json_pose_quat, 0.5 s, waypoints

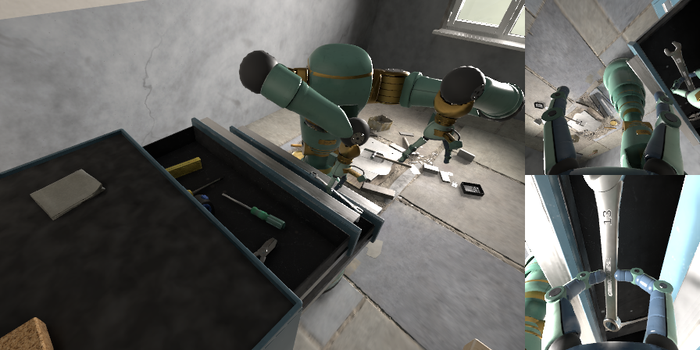R 361 -29 881, 14 -13 -98, 69 -70 19, 7, tips 0 -11 85, 0 7 85. L 380 151 1009, 0 0 -100, 0 -100 0, 83, tips 0 50 96, 0 -49 97. Camera 878 -199 1391, -75 -2 -66, -3 100 0
{"right": {"position": [0.361, -0.029, 0.881], "rotation": [0.088, 0.920, 0.379, 0.037], "gripper": 0.007, "thumb": [0.000, -0.011, 0.085], "index": [0.000, 0.007, 0.085]}, "left": {"position": [0.380, 0.151, 1.009], "rotation": [0.000, -1.000, 0.000, 0.001], "gripper": 0.083, "thumb": [0.000, 0.050, 0.096], "index": [0.000, -0.049, 0.097]}}

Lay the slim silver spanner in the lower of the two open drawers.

{"right": {"position": [0.374, -0.043, 0.795], "rotation": [0.087, 0.920, 0.379, 0.038], "gripper": 0.000, "thumb": [0.000, -0.004, 0.079], "index": [0.000, -0.002, 0.081]}, "left": {"rotation": [0.000, -1.000, 0.000, 0.000]}}
